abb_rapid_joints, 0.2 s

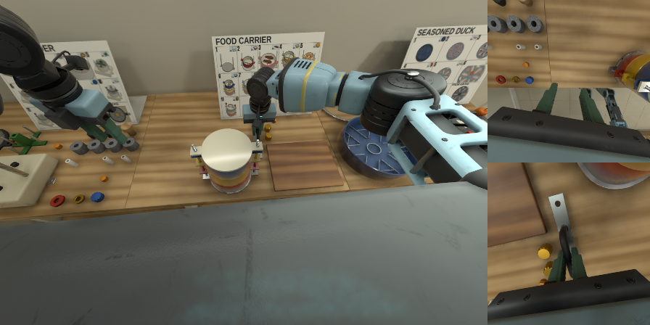R joints 103 17 -101 68 88 -75 -126, 575 -103 45, 0 0 -100, 2 100 0, 11. L joints 111 60 -80 115 94 -99 42, 437 292 232, 0 0 -100, -24 -97 0, 43. Torso joints 451. Base. Head -6 60. Camera 153 -7 548, 49 -5 -87, -10 -99 0
T_ROB_R: MoveAbsJ [103.2,16.6,-101.4,68.1,87.9,-74.6,-126.4], vmax, fine, tool0;
T_ROB_R: g_MoveTo 11.2;
T_ROB_L: MoveAbsJ [110.6,60.0,-79.8,115.2,94.0,-98.8,41.6], vmax, fine, tool0;
T_ROB_L: g_MoveTo 42.8;
Set_torso [451.2];
Set_base [0.0,0.0,0.0];
Set_head [-5.8,60.2];

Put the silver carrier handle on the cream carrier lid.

T_ROB_R: MoveAbsJ [103.9,16.9,-101.0,68.8,88.2,-75.4,-126.2], vmax, fine, tool0;
T_ROB_R: g_MoveTo 0.1;
T_ROB_L: MoveAbsJ [110.6,60.1,-79.8,115.2,94.0,-98.8,41.6], vmax, fine, tool0;
Set_base [0.0,0.1,0.0];
Set_head [-5.7,60.2];
